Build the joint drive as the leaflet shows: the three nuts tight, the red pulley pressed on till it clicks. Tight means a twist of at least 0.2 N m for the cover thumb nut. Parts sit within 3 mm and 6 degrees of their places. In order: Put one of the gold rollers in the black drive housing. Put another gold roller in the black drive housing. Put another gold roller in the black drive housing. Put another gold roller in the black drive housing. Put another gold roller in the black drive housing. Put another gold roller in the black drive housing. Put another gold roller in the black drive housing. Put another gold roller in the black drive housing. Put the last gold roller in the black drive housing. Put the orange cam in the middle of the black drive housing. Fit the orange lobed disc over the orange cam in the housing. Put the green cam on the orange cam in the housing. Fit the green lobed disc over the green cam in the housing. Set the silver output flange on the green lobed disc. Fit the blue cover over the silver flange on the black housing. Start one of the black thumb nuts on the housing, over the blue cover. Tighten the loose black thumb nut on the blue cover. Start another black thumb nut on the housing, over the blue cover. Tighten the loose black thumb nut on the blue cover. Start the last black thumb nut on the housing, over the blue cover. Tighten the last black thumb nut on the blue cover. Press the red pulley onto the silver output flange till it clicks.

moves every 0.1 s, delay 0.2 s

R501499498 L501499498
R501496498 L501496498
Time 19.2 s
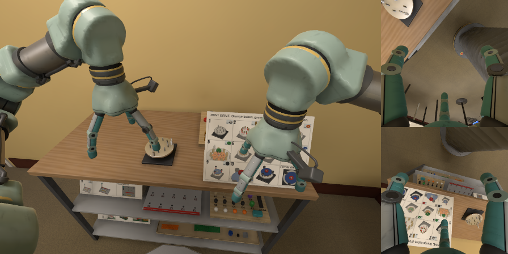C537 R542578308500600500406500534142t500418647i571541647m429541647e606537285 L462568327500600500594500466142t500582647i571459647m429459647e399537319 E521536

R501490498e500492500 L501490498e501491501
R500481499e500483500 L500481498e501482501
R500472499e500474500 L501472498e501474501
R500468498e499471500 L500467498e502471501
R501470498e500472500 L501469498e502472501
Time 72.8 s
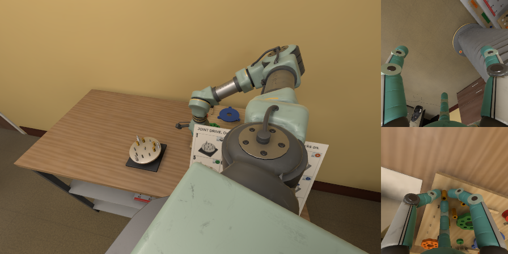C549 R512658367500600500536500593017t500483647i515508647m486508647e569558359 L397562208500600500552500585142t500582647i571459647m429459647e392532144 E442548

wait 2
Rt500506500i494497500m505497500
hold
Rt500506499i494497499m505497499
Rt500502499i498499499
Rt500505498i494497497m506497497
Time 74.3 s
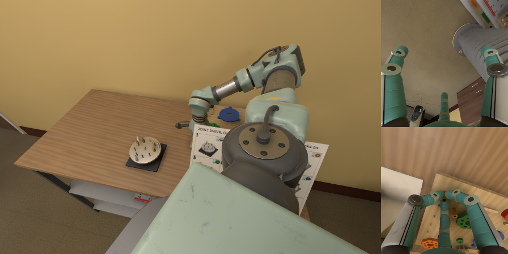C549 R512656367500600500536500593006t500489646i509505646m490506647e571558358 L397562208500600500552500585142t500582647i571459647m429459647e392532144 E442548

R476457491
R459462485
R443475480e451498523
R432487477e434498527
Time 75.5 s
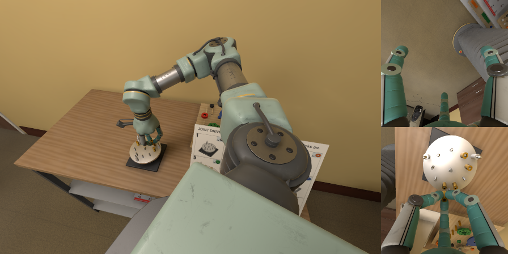C549 R456637348501600500536500593006t500489646i509505647m490506647e517557368 L397562208500600500552500585142t500582647i571459647m429459647e393532144 E442548

R481513493
R493512496
R499506499
R501501500
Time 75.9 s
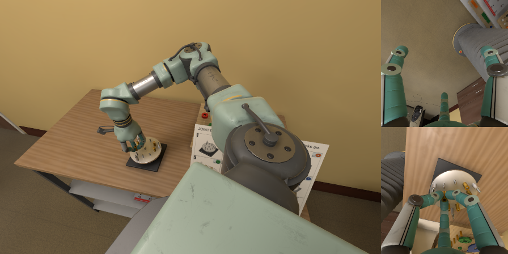C549 R444642344501600500537500593006t500489646i509505647m490506647e508561366 L397562208500600500552500585142t500582647i571459647m429459647e393532144 E442548

hold
hold
hold
hold
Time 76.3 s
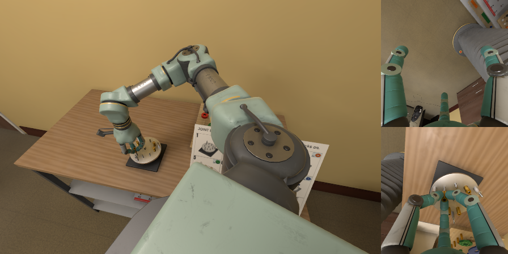C549 R444643344500600500536500593006t500489646i509505647m490506647e507561366 L397562208500600500552500585142t500582647i571459647m429459647e393532144 E442548

hold
R502499500
hold
R502499500
hold
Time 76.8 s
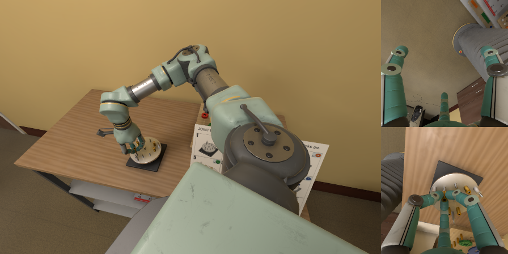C549 R444643345500600500536500593006t500489646i509505647m490506647e507561366 L397562208500600500552500585142t500582647i571459647m429459647e393532144 E442548

hold
R501501499
R501503499
R501503499
R501503499
R501503500
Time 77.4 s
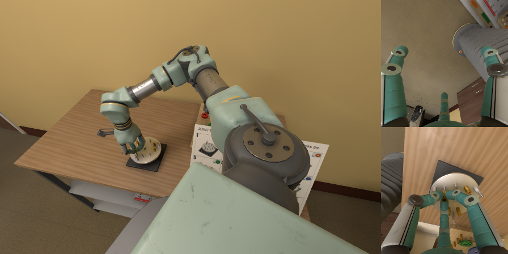C549 R444644344500600500536500593006t500489646i509505647m490506647e507562366 L397562208500600500552500585142t500582647i571459647m429459647e393532144 E442548

R501503500
hold
hold
hold
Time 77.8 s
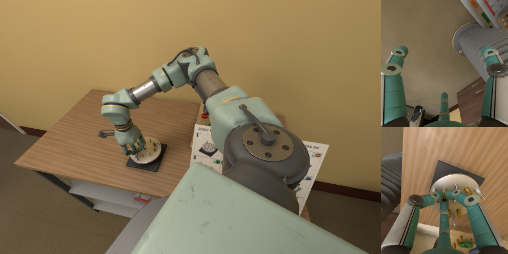C549 R444646345500600500536500593006t500489646i509505647m490506647e507562365 L397562208500600500552500585142t500582647i571459647m429459647e393532144 E442548

R502506499
R502513499i487496493m514492491
R502514499
R502509500
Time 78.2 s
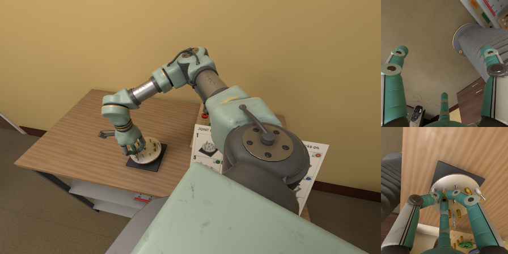C549 R444647344500600500536500593006t500489646i509505647m490506647e507564365 L397562208500600500552500585142t500582647i571459647m429459647e393532144 E442548

hold
hold
hold
Rt500505498i493498497m507496497
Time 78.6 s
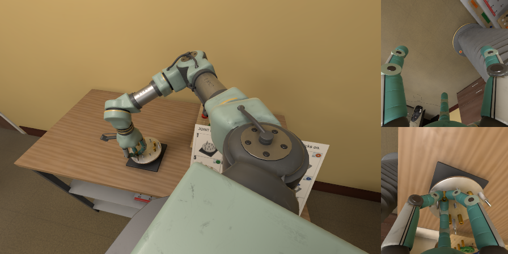C549 R444650345500600500536500593006t500489646i509505647m490506646e507565365 L397562208500600500552500585142t500582647i571459647m429459647e393532144 E442548

Rt500501500i499500500m500500501
Rt500499500i501501500m499501500
Rt500497499i502501499m498501499
Rt500496499i503502499m497502499
R501500500i503503500m497502500
Rt500498500i503504501
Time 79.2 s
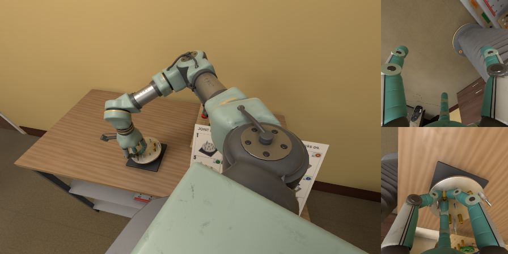C549 R444650345500600500536500593012t500485646i512505646m488507646e507565365 L397562208500600500552500585142t500582647i571459647m429459647e393532144 E442548

Ri503504501
R501495500i504504501
R501487500i504505501
R506478503i504505502
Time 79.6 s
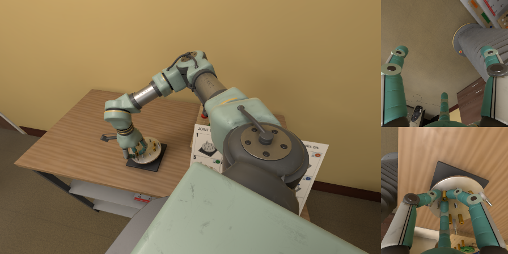C549 R444650344500600500536500593015t500484646i513506646m486508647e506565365 L397562208500600500552500585142t500582647i571459647m429459647e393532144 E442548

R514471507i501502501
R529473514i499499500
R544481521
R557490528
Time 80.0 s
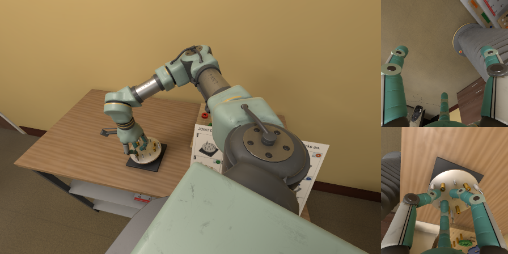C549 R449641347500600500536500593018t500484646i516510647m486508647e513560367 L397562208500600500552500585142t500582647i571459647m429459647e393532144 E442548

R565496531
R568498530i500499500
R570499527
R571499524
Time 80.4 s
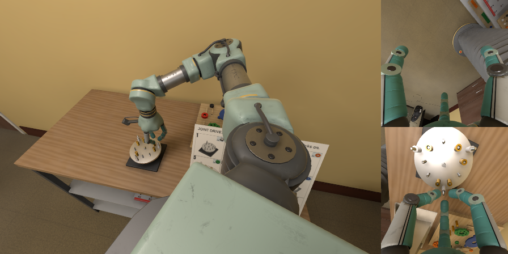C549 R471639358500600500537500593018t500484646i515509647m486508647e537557368 L397562208500600500552500585142t500582647i571459647m429459647e393532144 E442548

R572499521
R572498517
R573498513
R574499510
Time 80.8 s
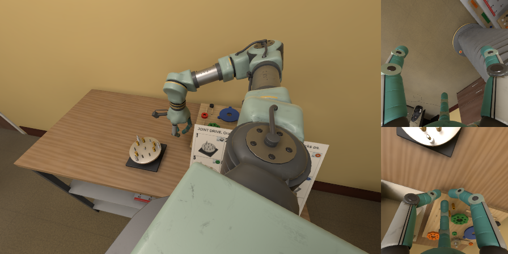C549 R497639367500600500536500593017t500484646i515509647m486508647e564556361 L397562208500600500552500585142t500582647i571459647m429459647e392532144 E442548

R574499507
R573501504e553498459
R572504502e548500458
R563512500
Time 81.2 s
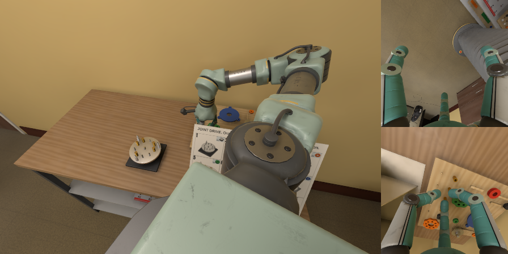C549 R524639370500600500536500593017t500484646i515509647m486508647e586555347 L397562208500600500552500585142t500582647i571459647m429459647e392532144 E442548

R549522499
R532528499
R517528500
R506524500
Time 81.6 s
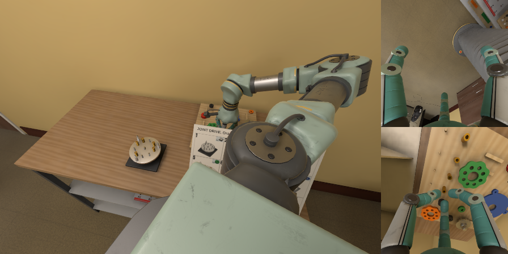C549 R543647371500600500536500593017t500484646i515509647m486508647e596555338 L396562208500600500552500585142t500582647i571459647m429459647e391532145 E442548

R501521499e494508506
R501517499e495508505
R501513498e495505505
R501508498
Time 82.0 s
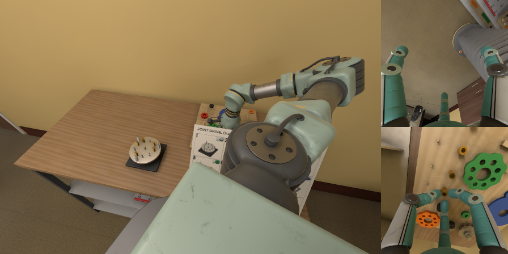C549 R545656371500600500536500593017t500484646i515509647m486508647e595558339 L396562208500600500552500585142t500582647i571459647m429459647e392532144 E442548

hold
R500500499
hold
hold
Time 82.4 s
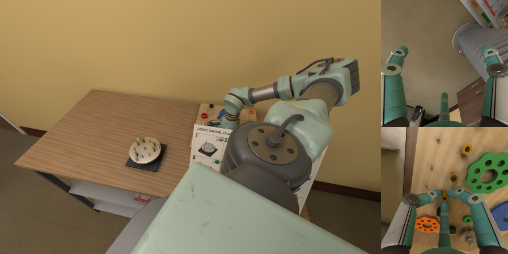C549 R545658371500600500536500593017t500484646i515509647m486508647e594558340 L396562208500600500552500585142t500582647i571459647m429459647e392532144 E442548

hold
hold
R500498498
hold
hold
R500499499
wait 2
R500498499t500504500i496498500m504498500
Ri495497500m504497500
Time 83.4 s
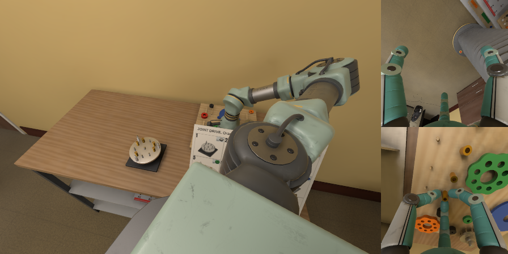C549 R545658371500600500536500593017t500484646i515509647m486508647e593558340 L396562208500600500552500585142t500582647i571459647m429459647e392532144 E442548

Rt500504500i495497500m504497500
Rt500504501i495497500m505497500
Rt500501500i498499499m502499499
Rt500504498i493496496m506497496
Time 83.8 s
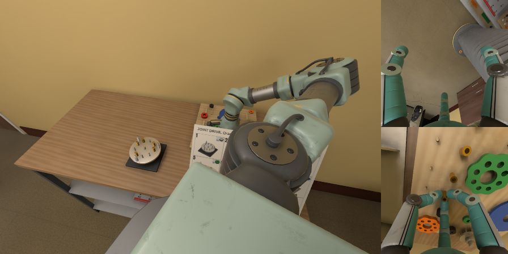C549 R545658371500600500536500593009t500488647i511506648m489506647e593558340 L396562208500600500552500585142t500582647i571459647m429459647e392532144 E442548

Rt500507495i489494493m511494493
Rt500510494i487493492m513493492
R500498499t500509495
R501492499t500508496
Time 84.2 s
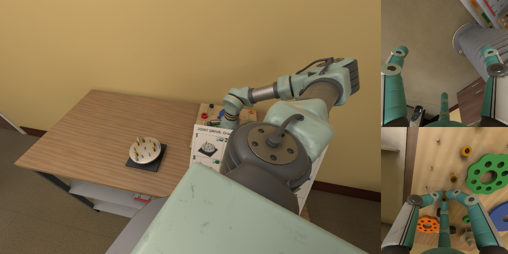C549 R545658371500600500536500593007t500489646i510505646m490506646e593558340 L396562208500600500552500585142t500582647i571459647m429459647e392532144 E442548

R500484499
R499472499
R493464498
R481458497e501495499
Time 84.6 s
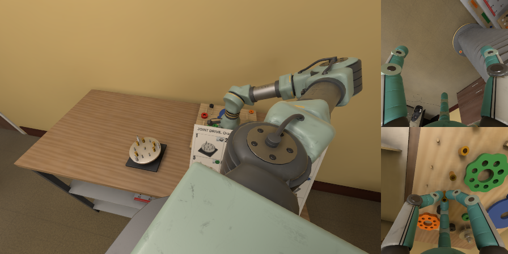C549 R545653371500600500536500593006t500489646i510505646m490506646e595557339 L397562208500600500552500585142t500582647i571459647m429459647e392532144 E442548

R466458497
R447467496
R434481494
R426492492
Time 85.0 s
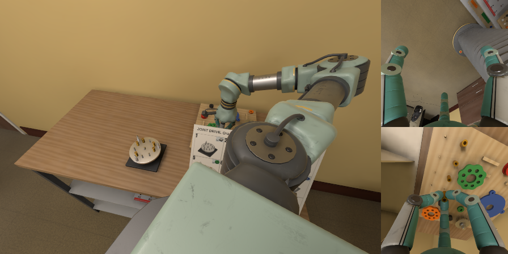C549 R533639371500600500536500593006t500489646i510505646m490506646e592555342 L396562208500600500552500585142t500582647i571459647m429459647e391532145 E442548

R425496489
R425498485
R427498481
R428498477
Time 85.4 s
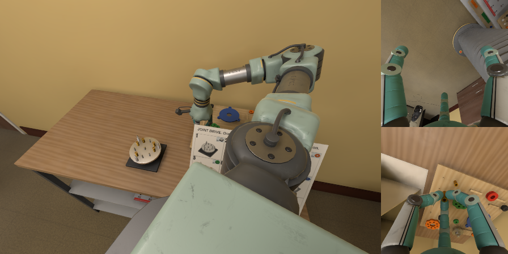C549 R506638366501600500536500593006t500489646i510505646m490506646e572556357 L397562208500600500552500585142t500582647i571459647m429459647e392532144 E442548

R429498474e427502525
R430499470500500501500e425499520
R432498467i488495493m512492492e424502513
R437499466e427504507
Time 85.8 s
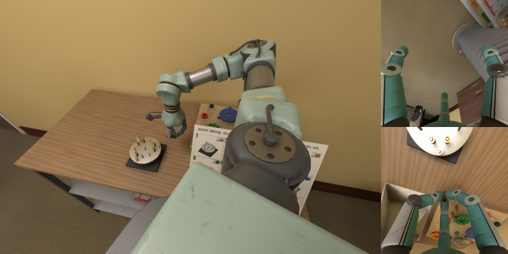C549 R479638357501600500537500593006t500489646i510505646m490506646e545557367 L397562208500600500552500586142t500582647i571459647m429459647e392532144 E442548

R443500467
R453505471
R463509477
R477512485
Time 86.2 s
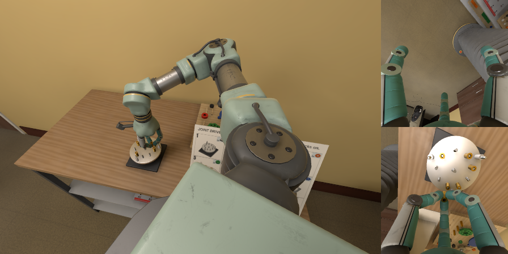C549 R458638346500600500537500593006t500489646i509505646m490505646e521558368 L397562208500600500552500585142t500582647i571459647m429459647e393532144 E442548

R488513492
R496509497
hold
hold
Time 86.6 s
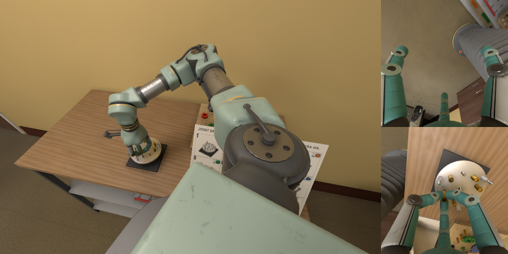C549 R451643342500600500537500593006t500489646i509505646m490505646e513561367 L397562208500600500552500585142t500582647i571459647m429459647e393532144 E442548

hold
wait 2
R502499500
hold
hold
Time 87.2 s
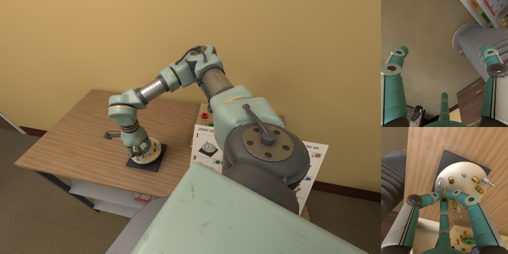C549 R451643342500600500536500593006t500489646i509505646m490505646e513562367 L397562208500600500552500585142t500582647i571459647m429459647e393532144 E442548

hold
R501501500
R501503500
R501504500
R501503499
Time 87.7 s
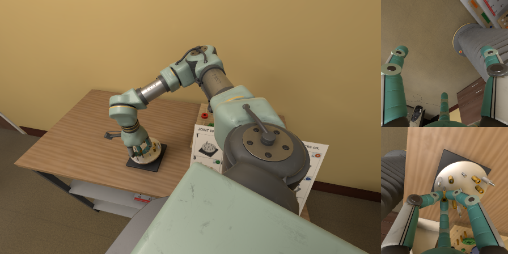C549 R451644342500600500536500593006t500489646i509505646m490505646e513562367 L397562208500600500552500585142t500582647i571459647m429459647e393532144 E442548

R501503499
R501503499
hold
hold
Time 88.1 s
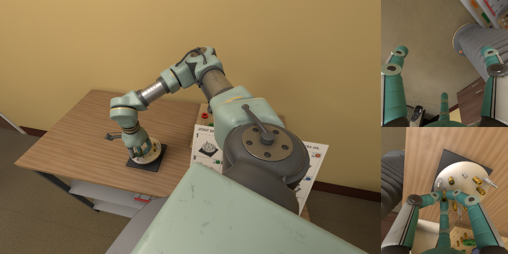C549 R451646342500600500536500593006t500489646i509505646m490505646e513563367 L397562208500600500552500585142t500582647i571459647m429459647e393532144 E442548

hold
R501506500
R501512500t499508496i489495495
R501513500
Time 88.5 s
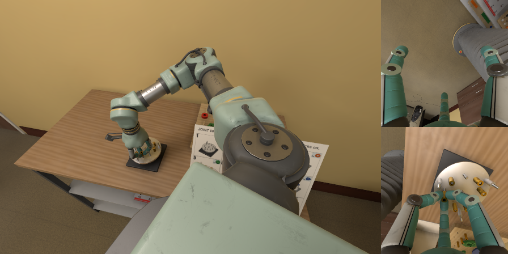C549 R451647342500600500536500593006t500489646i509505646m490505646e513563367 L397562208500600500552500585142t500582647i571459647m429459647e393532144 E442548

R501508499
hold
hold
hold
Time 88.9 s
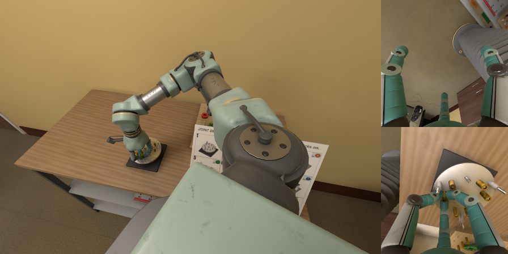C549 R451651342500600500537500593006t500489646i510505647m490505646e512566366 L397562208500600500552500585142t500582647i571459647m429459647e393532144 E442548

Rt499506497i491496495m509495495
Rt500502499i497499499m503498499
Rt500499500i501500500m499500500
Rt500498500i502501500m498501500
Rt500497500i503502500m497502500
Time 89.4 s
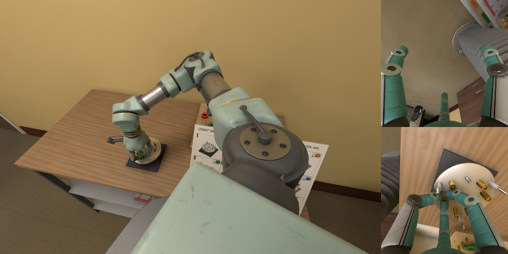C549 R451651342500600500537500593008t500488646i510506647m489505647e512566366 L397562208500600500552500585142t500582647i571459647m429459647e393532144 E442548

Rt500497500m497502500
Rt500498500
Rt500500499m497503501
R502498500t500501500
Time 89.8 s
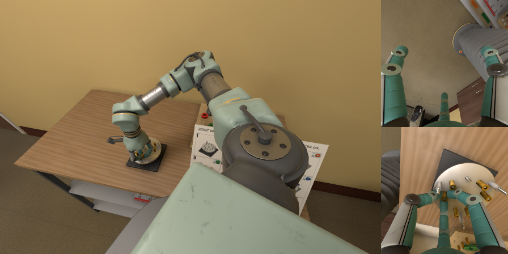C549 R451651342500600500536500593014t500484646i513507647m487505646e512566366 L397562208500600500552500585142t500582647i571459647m429459647e393532144 E442548

R502491500
R503482501m498503500
R510474503500499500500
R520472506500498500500t500499500i502501499
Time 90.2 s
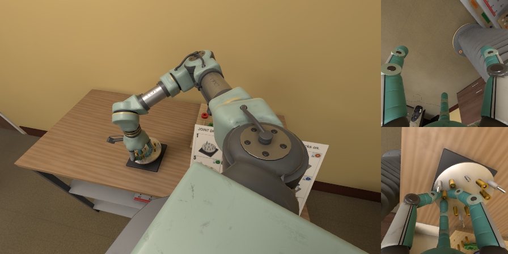C549 R451648342500600500536500593015t500485646i513508647m485508646e513564366 L397562208500600500552500585142t500582647i571459647m429459647e393532144 E442548

R537477512500497500500i501501499
R552485518500497500500m500500501
R564493523500497500500t500499500
R568497524500497500500
